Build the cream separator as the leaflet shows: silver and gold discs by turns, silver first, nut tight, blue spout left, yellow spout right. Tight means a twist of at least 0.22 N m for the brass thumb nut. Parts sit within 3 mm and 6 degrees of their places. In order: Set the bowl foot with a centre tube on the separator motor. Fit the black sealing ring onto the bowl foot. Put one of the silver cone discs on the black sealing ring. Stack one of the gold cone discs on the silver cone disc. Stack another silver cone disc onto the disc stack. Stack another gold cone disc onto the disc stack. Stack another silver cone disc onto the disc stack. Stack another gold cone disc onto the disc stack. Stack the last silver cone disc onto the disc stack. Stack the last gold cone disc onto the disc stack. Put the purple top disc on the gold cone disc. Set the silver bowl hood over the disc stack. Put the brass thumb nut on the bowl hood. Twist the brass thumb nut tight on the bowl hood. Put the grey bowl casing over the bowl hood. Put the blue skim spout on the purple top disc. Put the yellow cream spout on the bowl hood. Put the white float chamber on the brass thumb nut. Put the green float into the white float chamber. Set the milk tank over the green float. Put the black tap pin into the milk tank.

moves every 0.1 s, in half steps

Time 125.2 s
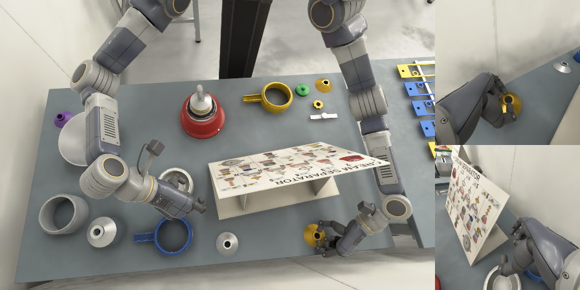C570 R488654274532588534571502429032t516514608i515579609m506544574r490540566l479539560e423631342 L583693244439578514522500598011t518473607i518437608m506457572r490460563l479461557e617650339

L504446513497508500500t500495498i501506498m500500497r500500497l501499498
L506420519497514500500m500500497l500500498e527472497
L507402523499518501500m500500497r500500497l500500498
L506394522499516501500m500500497r500500497l500500498
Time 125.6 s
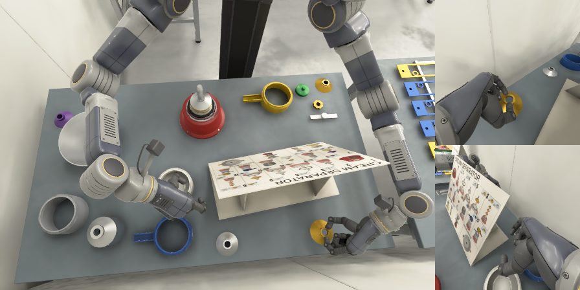C570 R489654274532588534571502429032t516514608i515579609m506544574r490540566l479539560e423631342 L584677247440578518531501595011t518472607i518437609m506457568r490460560l479460555e623645339

L503392519499512501500
L500392518500510503500i501507497m500500497r500499498l500499498e521458487
L495392518e521456487
L488392519501504501500e516458488
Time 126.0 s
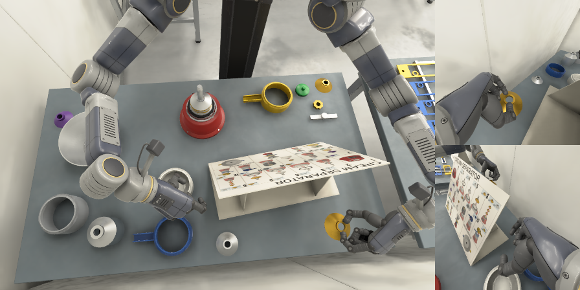C570 R489654274532588534571502429032t516514608i515579609m506544574r490540566l479539560e423631342 L585654251441578522537502593011t518472607i518437609m506457564r491460558l479459552e628637338

L483394523501504501500m500499499r499499499l500499499e513458488
L476398527e513462491
L468402534499502501500e512466492
L457408541499504501500m500499499r500499499e507472493
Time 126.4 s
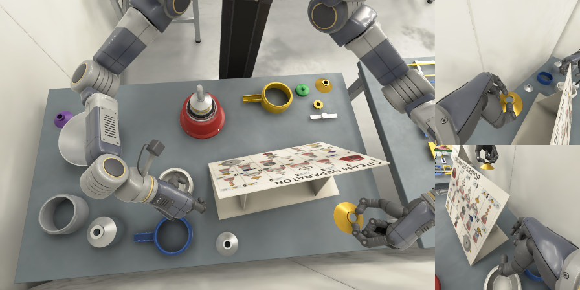C570 R489654274532588534571502429032t516514608i515579609m506544574r490540566l479539560e423631342 L579631256441577523539503592011t518472607i518437609m506456563r490459557l478458552e631629337

L448416549500506500500e506470492
L442428558500506500500
L434440564499506499500
L429454571499508499500
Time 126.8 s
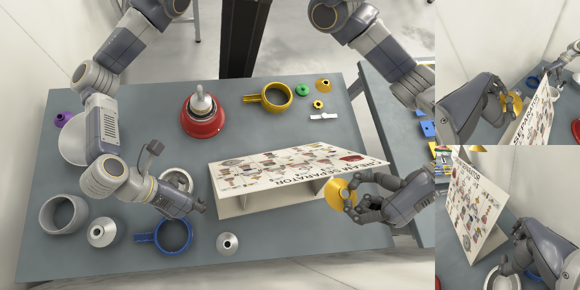C570 R489654274532588534571502429032t516514608i515579609m506544574r490540566l479539560e423631342 L567615268443578525543503590011t518472607i518437609m506455563r490458556l478458551e633624336

L426466574500510500500e499492496
L426480577500510500500e496498496
L425490578499512499500e495502494
L425498578499512501500e489504491
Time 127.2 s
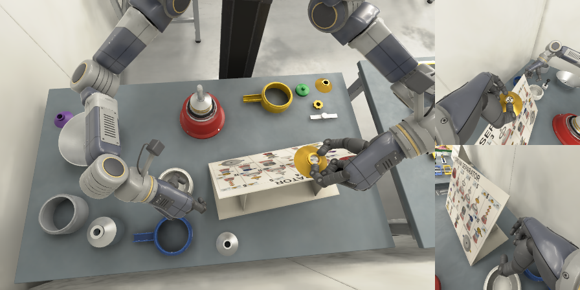C570 R488654274532588534571502429032t516514608i515579609m506544574r490540566l479539560e423631342 L550610285446579528549503587011t518472607i518437609m506455563r490458556l478458551e632623335

L426504579500512500500e488506489
L427512581500514500500e485506486
L427516581500514500500
L429520580500512500500
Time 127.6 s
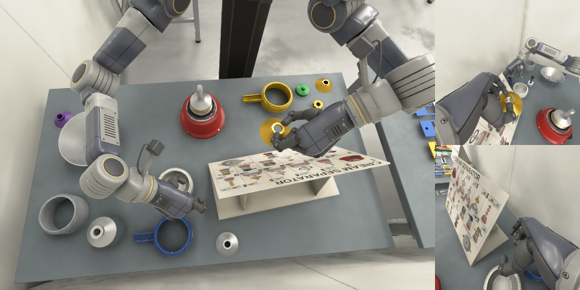C570 R488654274532588534571502429032t516514608i515579609m506544574r490540566l479539560e423631342 L534613302449579533558503582011t518472607i518437609m506455563r490458556l478458551e630624333

L430526578500512500500
L430530578500514500500
L432532580501514499500e472504474
L433534578503512500500e469502474
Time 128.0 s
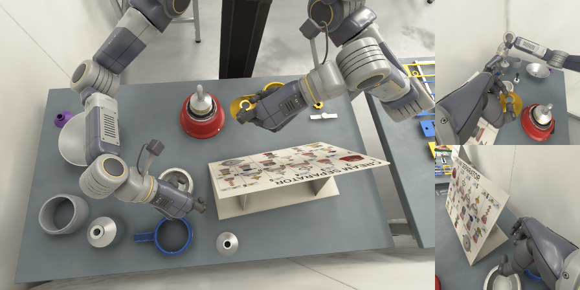C570 R488654274532588534571502429032t516514608i515579609m506544574r490540566l479539560e423631342 L518620319453579538566502575011t518472607i518437609m506455563r490458556l478458551e624626327

L433538576501512501500e463506474
L435540574501512501500t499497498r500499499l500500499
L435542574503512500500
L434544573503512500500
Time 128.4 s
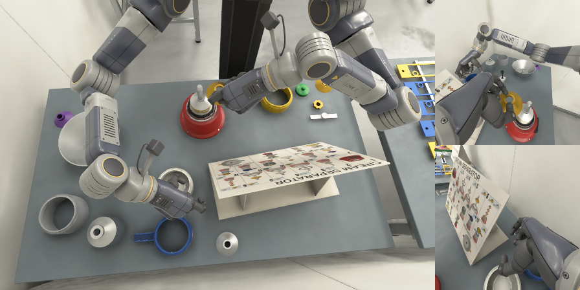C570 R488654274532588534571502429032t516514608i515579609m506544574r490540566l479539560e423631342 L503629336457579544572501569011t518472607i518437609m506455563r490457556l478458551e613627321

L437542567503510500500
L446532554501508499500
L460522539500506500500
L478512520
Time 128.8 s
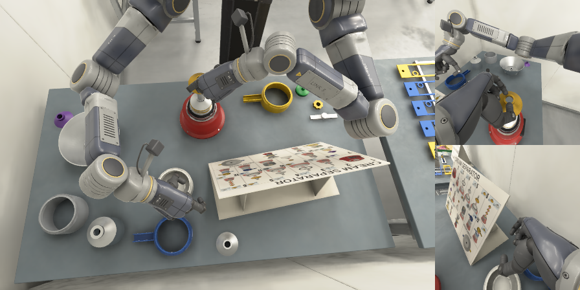C570 R488654274532588534571502429032t516514608i515579609m506544574r490540566l479539560e423631342 L491636347460578548577500564011t518472607i518437609m506455563r490457555l478458551e600629315

Le497496497
hold
hold
hold
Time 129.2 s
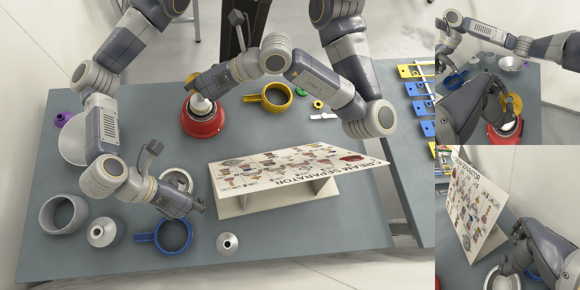C570 R488654274532588534571502429032t516514608i515579609m506544574r490540566l479539560e423631342 L490637348460578548577500564011t518472607i518437609m506455563r490457555l478458551e599629315

hold
L503500503
L504500502
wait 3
L501502501499500499500
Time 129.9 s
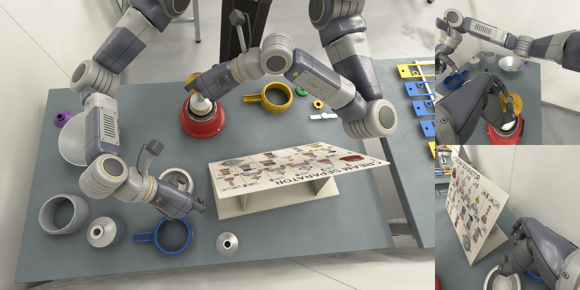C570 R488654274532588534571502429032t516514608i515579609m506544574r490540566l479539560e423631342 L491637348460578548577500564011t518472607i518437609m506455563r490457555l478458551e600629315

L504504499496500498500
L504506499
L503508500497500500500
L503510500499500499500
